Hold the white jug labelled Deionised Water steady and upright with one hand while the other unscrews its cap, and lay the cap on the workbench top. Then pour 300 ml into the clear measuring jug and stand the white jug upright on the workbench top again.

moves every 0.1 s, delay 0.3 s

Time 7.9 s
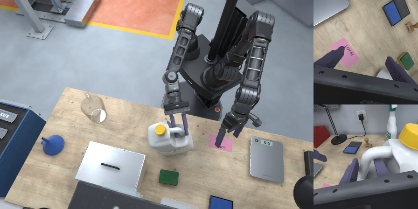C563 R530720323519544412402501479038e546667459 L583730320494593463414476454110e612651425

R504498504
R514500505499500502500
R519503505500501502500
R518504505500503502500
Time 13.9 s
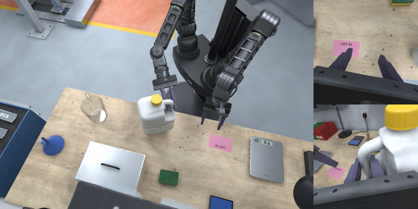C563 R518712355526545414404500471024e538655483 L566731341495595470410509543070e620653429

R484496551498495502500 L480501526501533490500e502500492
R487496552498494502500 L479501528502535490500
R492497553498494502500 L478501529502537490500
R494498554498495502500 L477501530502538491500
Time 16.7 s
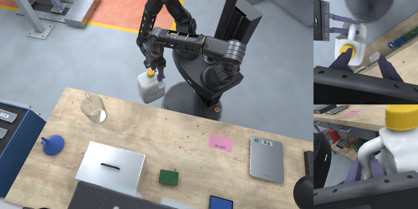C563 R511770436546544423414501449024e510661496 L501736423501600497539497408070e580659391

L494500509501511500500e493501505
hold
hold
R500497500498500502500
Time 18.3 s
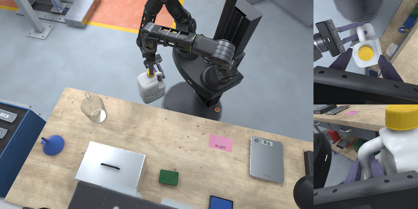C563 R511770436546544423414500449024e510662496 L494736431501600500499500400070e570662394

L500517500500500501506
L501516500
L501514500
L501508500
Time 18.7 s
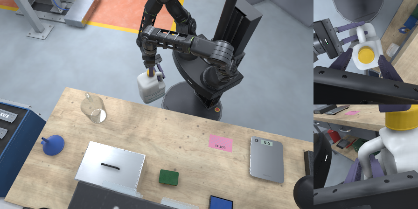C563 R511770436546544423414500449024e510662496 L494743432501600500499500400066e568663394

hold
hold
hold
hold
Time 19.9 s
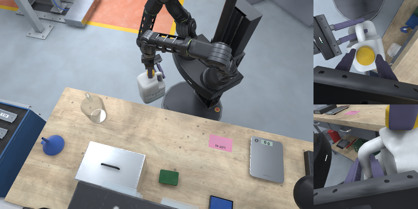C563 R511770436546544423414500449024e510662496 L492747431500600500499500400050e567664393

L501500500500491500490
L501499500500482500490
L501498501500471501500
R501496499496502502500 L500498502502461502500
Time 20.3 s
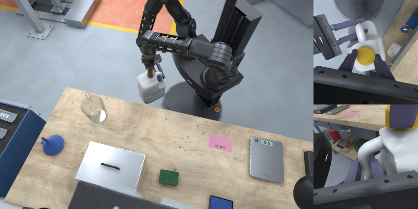C563 R511770436547544424415501448024e510662496 L493747431500600500502500400046e567664393

L499498503503453502500
L499498503503448502500
L499498503503447502500
L501499502502448501500
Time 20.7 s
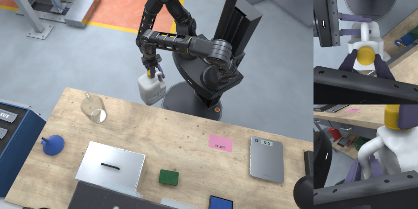C563 R510771436547546425415501448024e511661496 L493747430501600497545497411046e567663395

L501498502501448500500
L500498502501449501500
L500499502501449502500
L500499502501448502500
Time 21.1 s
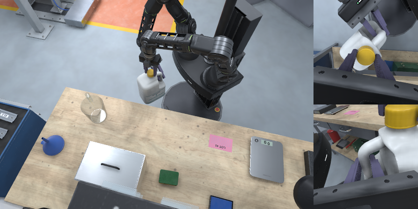C563 R510770436545544423414500449024e510662496 L493747430501600499598499478046e569660399

R502496499 L499499502500449502500
L499499502500449502500
L499499501500449503500
L499499501499449503500
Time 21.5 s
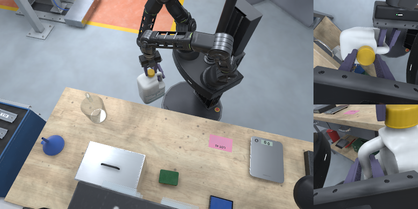C563 R510770436545544422414499450024e510662497 L493746430502600500585498553046e569659402

L499499501499449503500
L499500501499449503500
L499500500498449502500
L500500500498448502500
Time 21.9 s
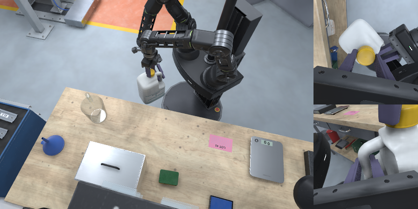C563 R510770436545543422414499450024e510662496 L493746431503600501533498594046e570659404

L500500500498448502500
L500500500498449502500
L500499500498449501500
L500499500498449501500
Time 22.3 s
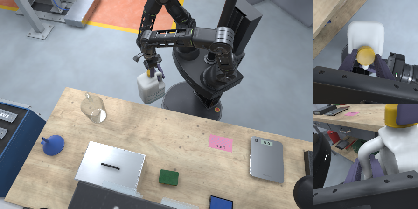C563 R510770436546543422414500449024e509662496 L493746431502600502457499590046e571657407

L500500500498449501500
L500500500498449500500
L501499500499449500500
L501499500499451501500
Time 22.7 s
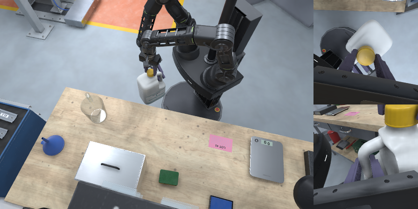C563 R510770436546543422414500449024e509662496 L493746431501600501406500535046e572656410

L501499500499458500500
L501499501500468500500
L500498500500482500500
L501496500500494501500
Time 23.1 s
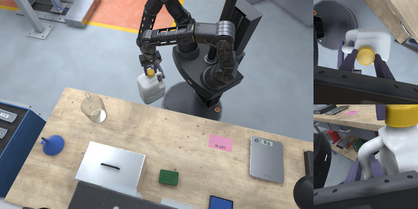C563 R511770436546544423414500449024e510662496 L493746431500600500408500462046e573656413

L501494500
L501494500
hold
L501499501500500500500
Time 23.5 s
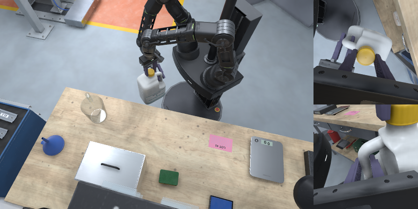C563 R511770436546544423414500449024e510662496 L493745431500600500419500441046e573655415

hold
hold
L504491499
L507485496
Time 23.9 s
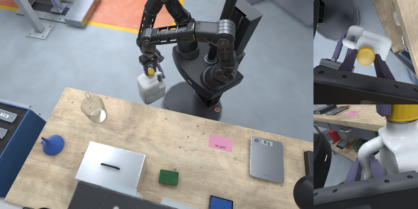C563 R511770436546544423414500449024e510662496 L492744431500600500419500442046e573655415

L517486489
L527492481
L534498472
L536503465
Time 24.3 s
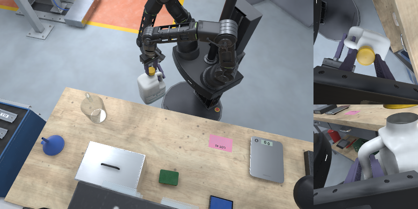C563 R511770436546544423414500449024e510662496 L494740429500600500419500442046e575655414

L532507460
L527511456
L518515454
L509518453
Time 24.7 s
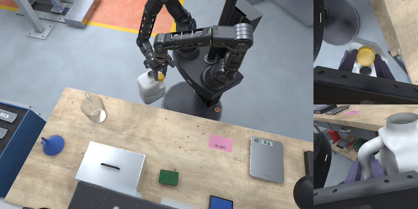C563 R511770436546544423414500449024e510662496 L510741414499600501419500442046e592653404

L499520453
L491522454
L485523457
L482523460
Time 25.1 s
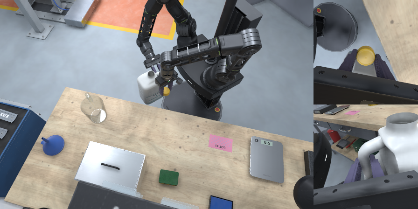C563 R511770436546544423414500449024e510662496 L514748396500600501419501442046e595653400

L481523466
L483523475
L489523485
L495522494
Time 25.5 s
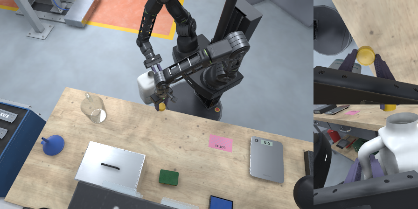C563 R511770435546544423414500449024e510662496 L507758377501600501419501442046e583656399

L498518499
L500514501
L501508501
hold
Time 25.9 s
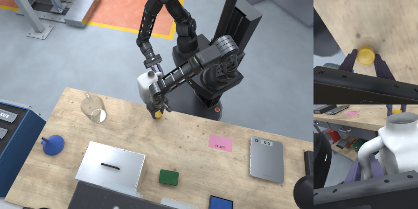C563 R511770435546544423414500449024e510662496 L503768371500600500419501442046e573659397

hold
L501503501
L501502501501500499526
hold
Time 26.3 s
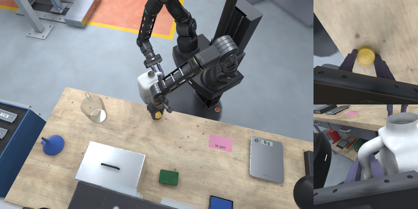C563 R511770436546544423414500449024e510662496 L502770371499600500419499442046e572660397

hold
hold
hold
hold
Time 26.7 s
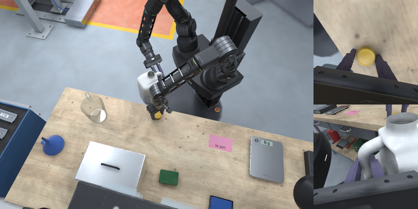C563 R511770435546544423414500449024e510662496 L502771371500600501419500442057e572660397

L501497500
L501489500
R500496501 L501480500499500500538
R499492500 L502474500
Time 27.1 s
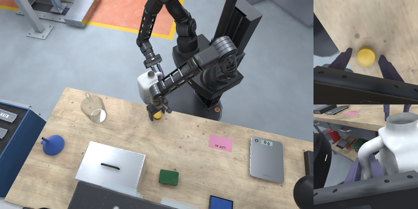C563 R511770436546544423414500449024e510662496 L502770371500600501419501442072e572660397

R498485498 L502474499500501501500
R495472495499502501500 L503484496501503504500
R492458492499504499500 L505495494501504507500
R490450489499505498500 L506500493501504508500
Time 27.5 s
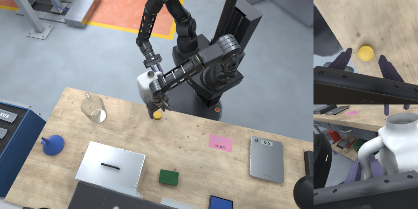C563 R510768435546545423414501449024e512660498 L503761371499600500419499442079e576658397

R488446487499506497500 L506501494501505509500
R486446485499506497500 L506501495501505508500
R485447483499507497500 L506499496500504508500
R484448482499508496500 L505499496500504508500
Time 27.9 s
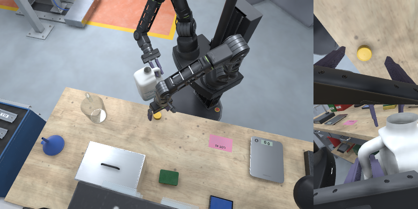C563 R506749431544545422411510456024e523655515 L505760368488599502415491448110e584657395

R485448481499508495500 L506499497500504508500
R484450480499508495500 L506498498500504507500
R484452479499508495500 L506498499501504507500
R482457475500509493500 L506497499501504508500
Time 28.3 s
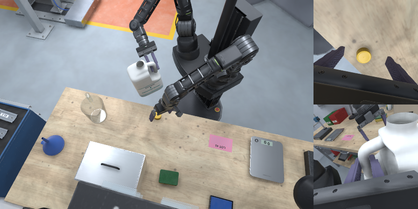C563 R500730424540544420408519465024e527655525 L506760366478597504414482453110e590656394

R481463471500510491500 L506496499500504509500
R479471468500511490500 L507496500499505509500
R477477466500513490500 L507495502499505509500
R476482465500514489500 L507494503500504510500
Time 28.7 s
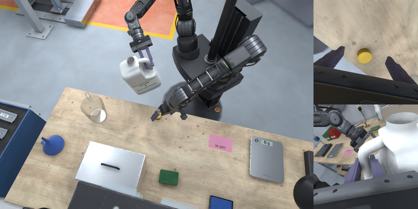C563 R492711414535542417408532477024e528655525 L509759365467594506414472458110e598656393

R477485465500513489500e496499466 L508494503500504510500
R477487464500513489500e497501465 L508493504499505509500
R478487463499513489500e496503468 L507492505499505508500
R478486463498514488500e494504471 L506492505499504508500
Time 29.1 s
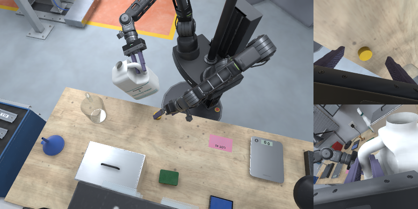C563 R482703398527537411413549494024e526654513 L511757366454588508416459464110e608656394

R478486463499514487500e495505471 L506492506499503509500
R478485463498513488500e495507471 L507492507499503509500
R479485463497513488500e495508472 L507491507499504508500
R479485463496513487500e495509473 L506490507498504507500
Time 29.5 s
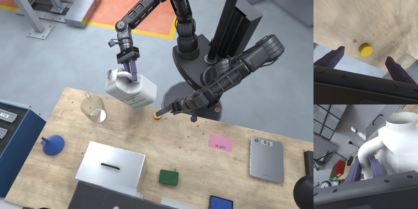C563 R472698381517532407425566509024e524655498 L514754367443582510420448470110e617657395

R480486464496513487500 L506490508498503508500
R480489466495513487500 L506491508499503508500
R481495467495513488500 L506491509499503507500
R483508471496511489500 L505491508498503506500
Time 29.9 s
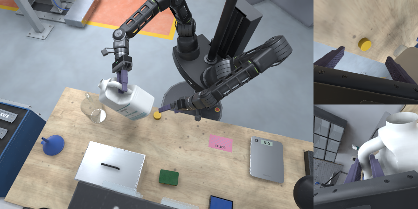C563 R463693363505524403441579517024e522659486 L517751370434574511426438476110e627659397

R486520477496509490500 L504492507498502506500
R487527484496508491500 L503494507499502505500
R488526490497506492500 L502495506500502503500
R489513499496503490500 L502496504500501502500
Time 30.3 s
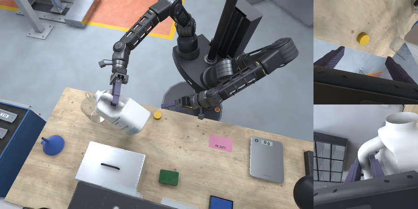C563 R454697347490516402460590519024e518666473 L519747373426566512433429480110e638664398

R490497506494500488500e492506497
R489486510492499488500
R487484510492500489500 L501499502
R485485511492501489500
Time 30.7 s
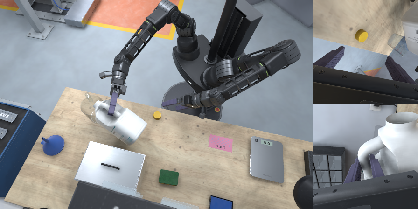C563 R449705344487513402472595516024e515670469 L519746374424564513435426482110e640666398

R487486511492501488500
R487487510492501487500
R488491509492500487500
R491495508493500489500
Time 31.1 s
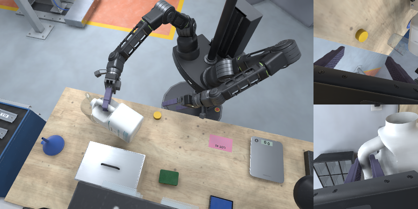C563 R444700347488505401487599507024e512671470 L520746374424564514435426482110e641666398

R493497507494500492500
R496497505496500494500
R500497502
hold
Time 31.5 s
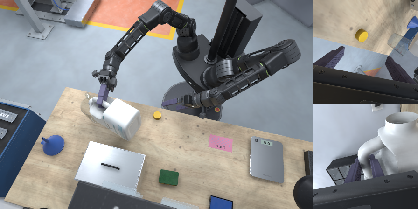C563 R438698351489497401504600497024e507673472 L520746374424564514435426481110e640666398

hold
hold
hold
L500499503
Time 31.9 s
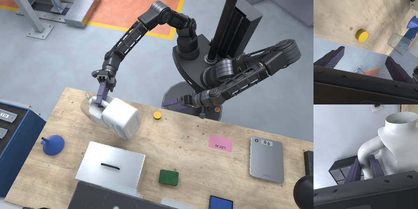C563 R438698351489497401505600497024e507673472 L520746374424564514435426482110e640666398

R502496502
hold
hold
hold
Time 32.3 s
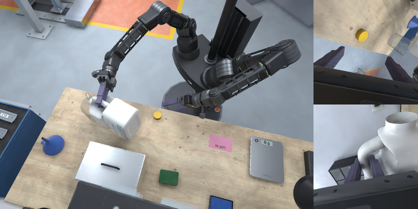C563 R438698351489497401505600497024e507673472 L519746374424564514435426482110e640666398

hold
hold
hold
hold
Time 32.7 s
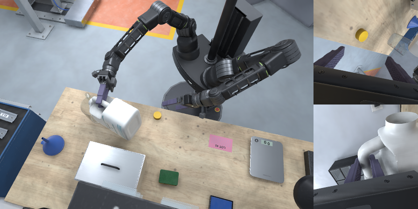C563 R438698351489497401505600497024e507673472 L519746374424564514435426482110e640666398

hold
hold
hold
hold
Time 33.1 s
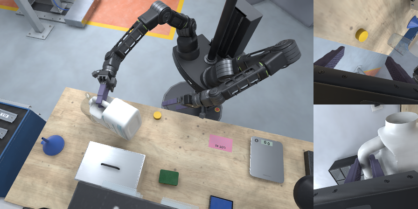C563 R439698351489497401505600497024e507673472 L519746374424564514435426482110e640666398

hold
hold
hold
hold
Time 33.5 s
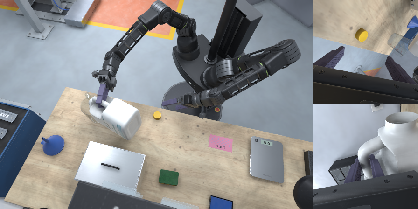C563 R438698351489497401505600497024e507673472 L519746374424564514435426482110e640666398

hold
hold
hold
hold
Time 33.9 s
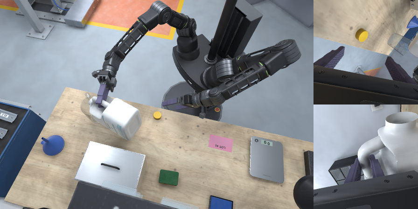C563 R439698351489497401505600497024e507673472 L519746374424564514435426482110e640666398

hold
hold
hold
hold
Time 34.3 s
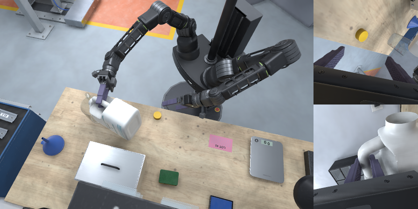C563 R438698351489497401505600497024e507673472 L519746374424564514435426482110e640666398

hold
hold
hold
hold
